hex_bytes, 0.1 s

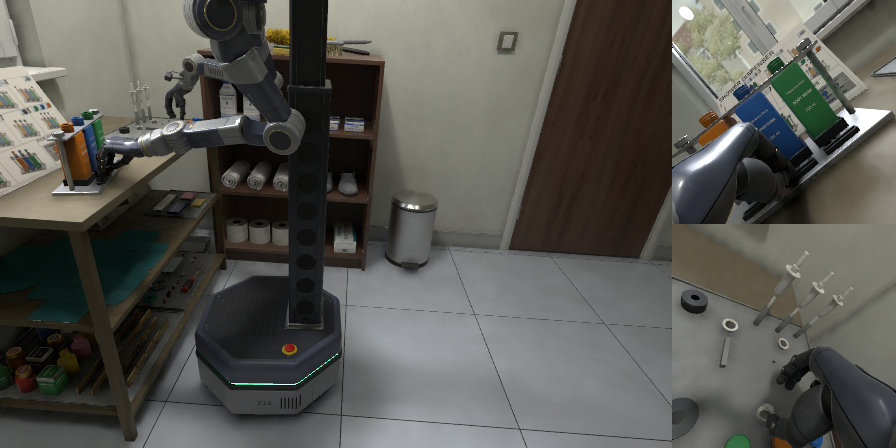R -630 386 1695, 0 100 0, -86 -1 52, 39, tips 15 20 124, 23 74 125, 6 74 125, -10 40 66, -22 39 59. L -617 409 1103, -58 82 0, 82 58 1, 0, tips 12 -48 121, 21 -49 125, 4 -53 127, -12 -47 121, -28 -49 110. Base. Camera 1199, 2 45 89, 100 -5 0

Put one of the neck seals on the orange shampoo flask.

80180283980080080098B800800800800800800800800800800800800800800800800800800800800800FFF800800800800800800800800800800800800800800800800800800
